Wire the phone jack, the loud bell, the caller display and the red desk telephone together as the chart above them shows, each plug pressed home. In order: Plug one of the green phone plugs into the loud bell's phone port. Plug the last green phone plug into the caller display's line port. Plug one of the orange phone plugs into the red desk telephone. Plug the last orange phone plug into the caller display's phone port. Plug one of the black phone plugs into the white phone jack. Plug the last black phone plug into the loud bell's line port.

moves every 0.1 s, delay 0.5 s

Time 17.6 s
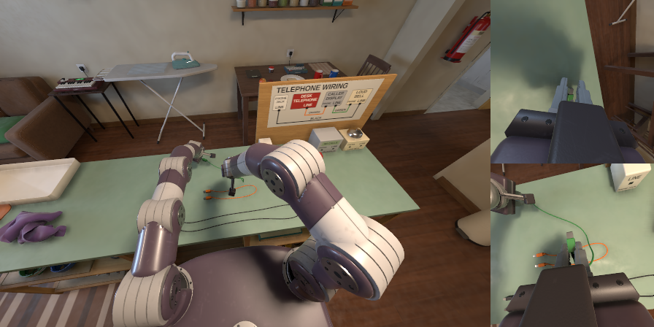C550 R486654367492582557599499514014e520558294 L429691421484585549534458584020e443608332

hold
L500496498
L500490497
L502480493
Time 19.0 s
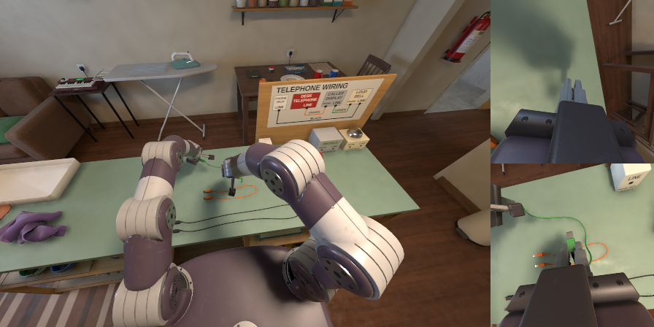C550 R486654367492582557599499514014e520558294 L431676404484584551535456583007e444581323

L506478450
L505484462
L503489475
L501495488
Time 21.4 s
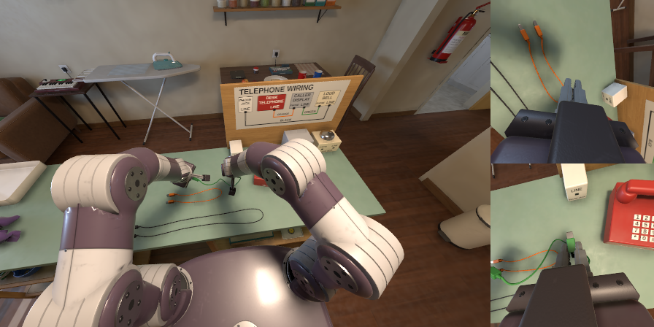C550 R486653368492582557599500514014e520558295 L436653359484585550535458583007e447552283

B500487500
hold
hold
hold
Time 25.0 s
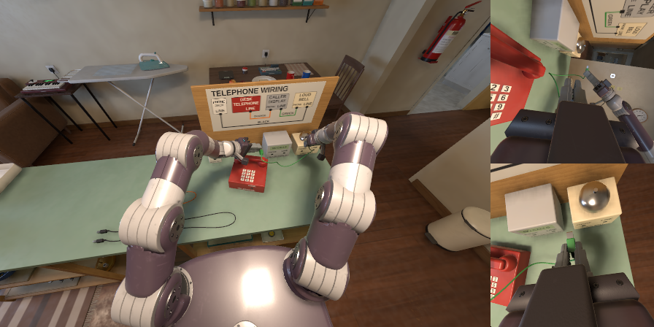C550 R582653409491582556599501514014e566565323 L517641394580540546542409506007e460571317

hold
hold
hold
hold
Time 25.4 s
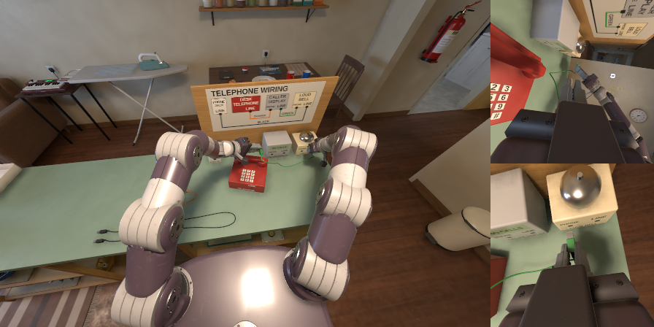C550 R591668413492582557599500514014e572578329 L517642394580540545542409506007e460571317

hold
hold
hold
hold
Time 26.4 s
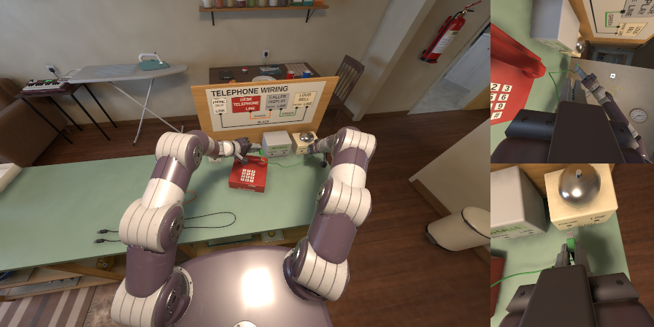C550 R591668413492582557599500514014e572579329 L517641394580540545542409506007e460571317

R496503507 L515499501500500504500
R495504511 L529499504499500508500
R496504511 L541499506499500511500
R498502508 L540498505499500510500
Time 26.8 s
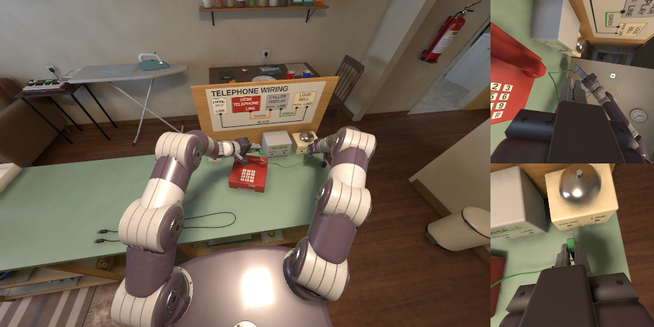C550 R591668413492582557599500514014e572579329 L516641393580540545542409506007e460571317

L530498503500499507500
R498498499 L516498500500499504500
L505498499
hold
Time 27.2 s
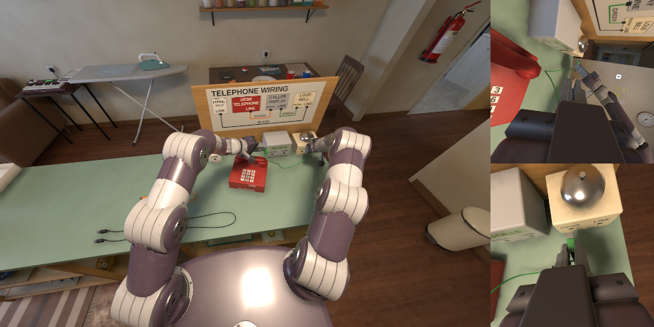C550 R589670416492582557599500514014e572581331 L526642395577546545549413507007e465571317

hold
hold
hold
hold
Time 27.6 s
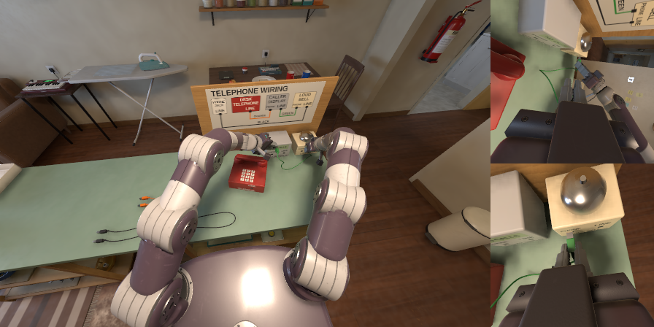C550 R589671418492582557599500514014e571583332 L536642397571554545557418508007e473573316

hold
hold
R500504498500499500500
R500512498
R500522498500499500500
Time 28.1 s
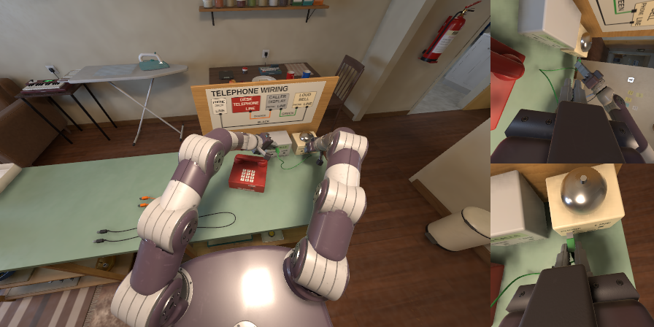C550 R589671418492582557599500514014e571583332 L537642397571554545557418508007e473573316

R500529499e505522508 Le500503501
R499529499501499500500
R498524499
R499514499
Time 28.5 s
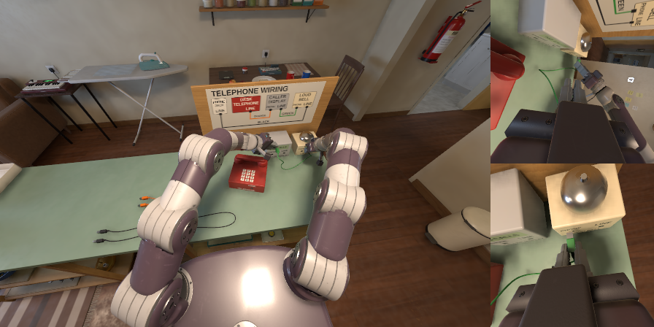C550 R589671418492582557599500515014e571584332 L537642397571554545557418508007e473573316

R499506499
R499501499
hold
hold
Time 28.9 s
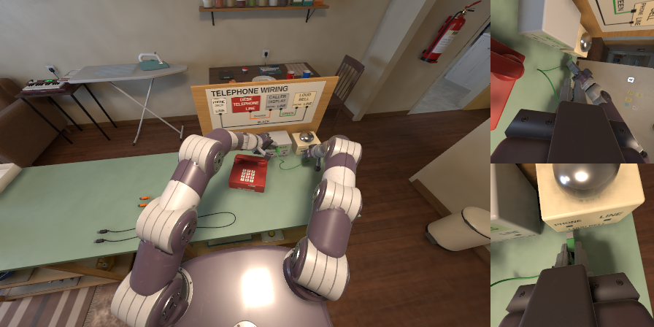C550 R589684418490582556599500516014e573592335 L537641397571554545557418508007e473573316

hold
hold
R499496503
R498495507499500500500
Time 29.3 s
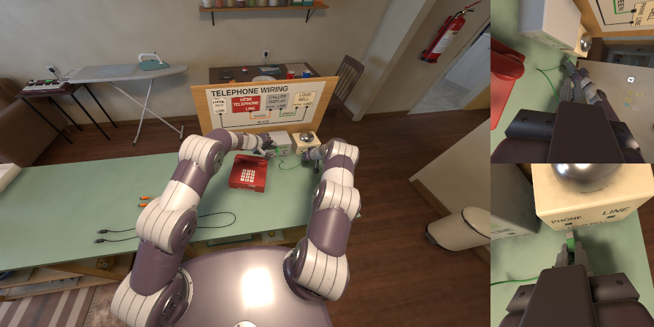C550 R589687418490582557599500516014e573596336 L537642397571554545557418508007e473573316

R498496507
R498497506
R498497504
R498497504
R498498505
R497499507
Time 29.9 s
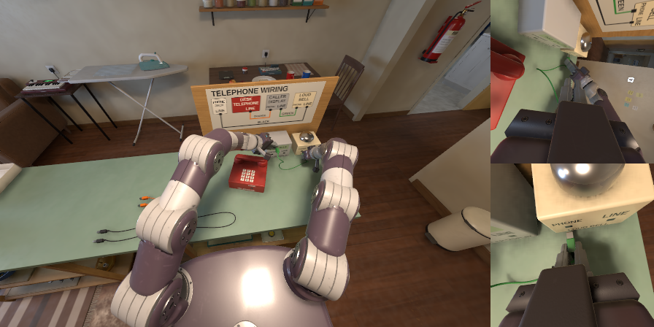C550 R589687420490582556599500516014e573596336 L537642397571554545557418508007e473573316

R497499509 L499499499
R497499509501500499500
R497499509
R497500508501500500500
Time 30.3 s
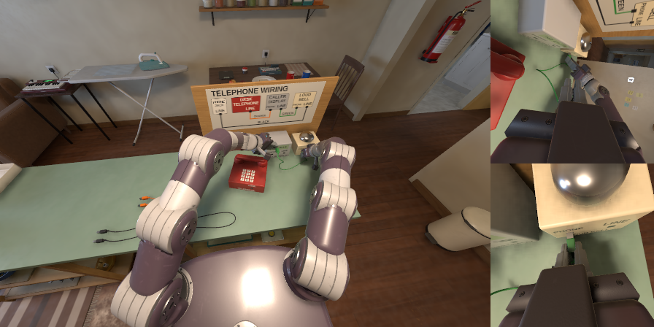C550 R588686422490582556599500516014e572598337 L537642397571554545557418508007e473573316

hold
hold
hold
R499500501 L499500499500501500500
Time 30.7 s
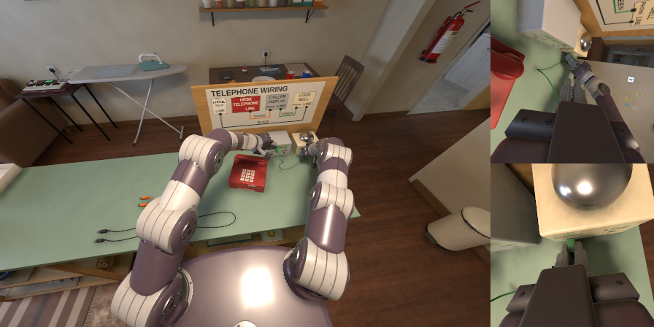C550 R588686425491583556599500516014e571601339 L536641397571554545557418508007e473573317

R499499496501500500515 L499500497
R499499496500500500511 L499500497
R499499496 L499499496
L499498496500500500500
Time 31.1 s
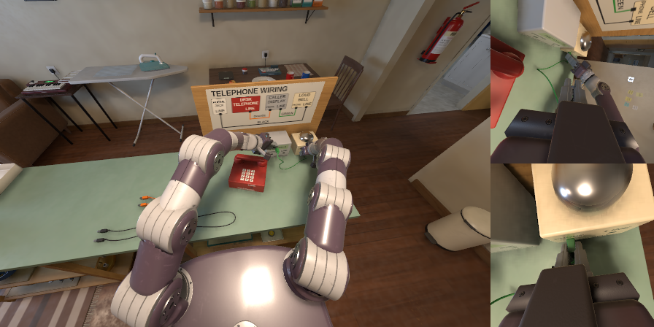C550 R588686427491583556599500516014e571602340 L536641398571554545557418508007e473573318

hold
hold
hold
R500495496
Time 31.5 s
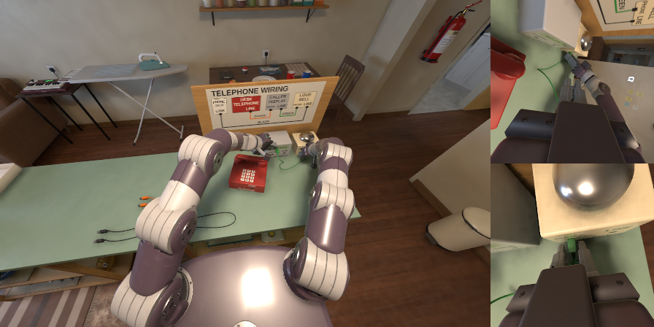C550 R588686424491582556599500515025e571600338 L536642396572554544557418507007e473573316

R501490492
R500482485 L499498498
R497475479500500502505
R487469473498500505500
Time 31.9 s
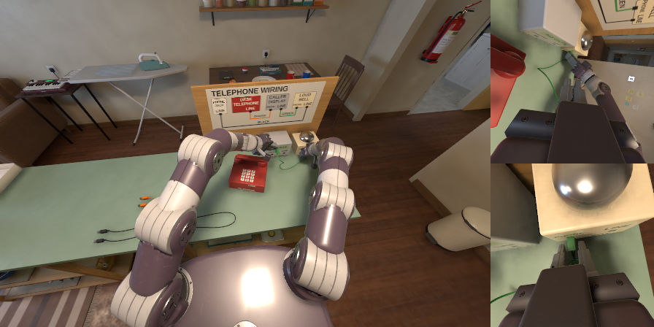C550 R588686424491582556599500516025e571600338 L537642395572554544557418508007e473572316

R476466469496500509497
R463464467494499512500
R455463466492499515500
R453462467492499516500
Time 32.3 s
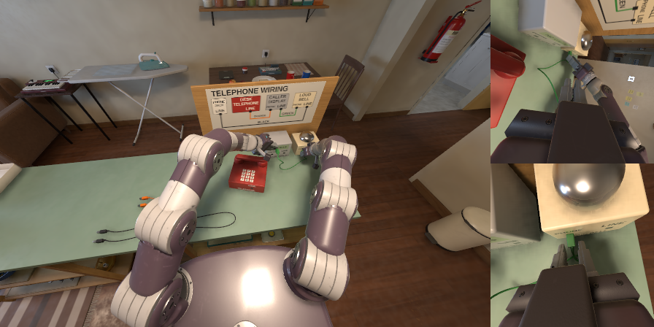C550 R589684422491582556599500515025e572594336 L536642395572554544557418508007e473572315

R454462467492499517500
R454461468492498517500
R455461469492498517500
R457462471493498516500
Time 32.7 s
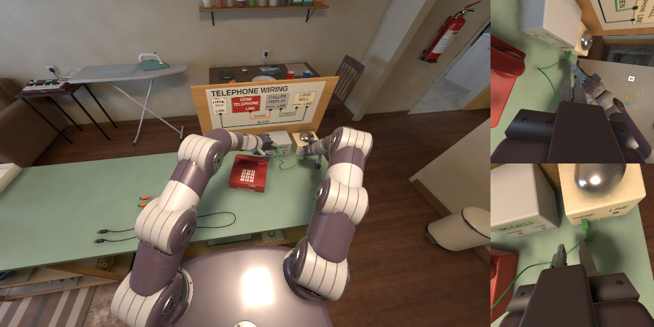C550 R580669409482583553598512515027e569576329 L536642395572554544557418508007e473572316

R461464473493498515500
R469472478495497512500
R478481483496498508500
R488490490498499505500
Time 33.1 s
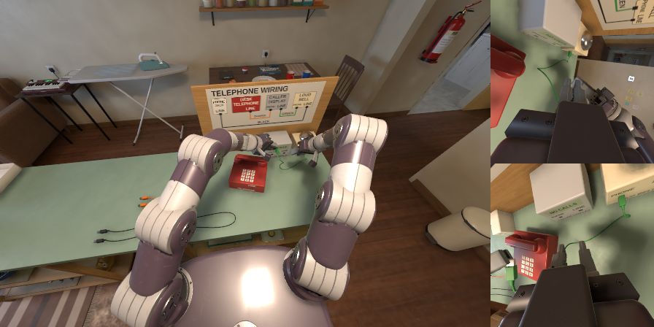C550 R561653396463582544593535513027e564561321 L537642396572554544557418508007e473572316

R495495496499499502500
hold
R499499499
hold
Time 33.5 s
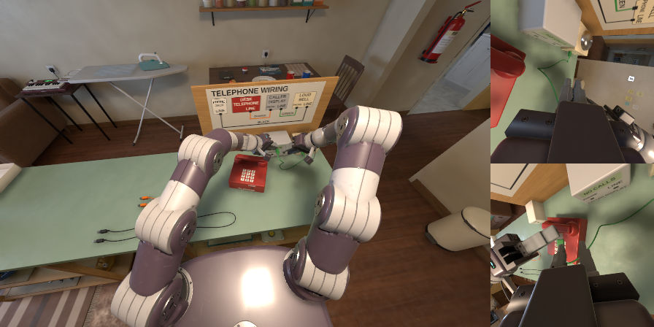C550 R546639386446576537584554511027e559552313 L537642396572554544557418507007e473573316

hold
hold
R494503499499502500500
R489508500497505500500
